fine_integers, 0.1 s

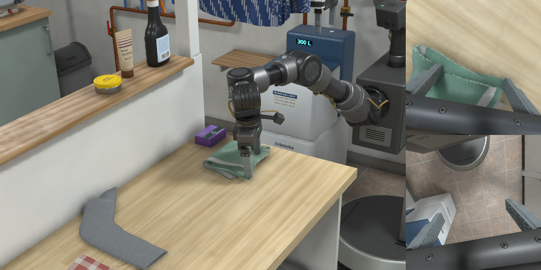R 312 50 207, 0 0 -100, 0 100 0, 110. L 182 802 25, -4 -11 -99, -32 94 -9, 109. Camera -604 2133 879, 52 -73 -44, -82 -57 -4
31212,5011,20699,-17,31412,8,11000,18176,80219,2541,4911,-30402,1590,10943

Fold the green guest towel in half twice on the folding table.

31251,5099,20683,-15,31417,-4,11000,18099,81389,4803,3846,-30519,1561,9904
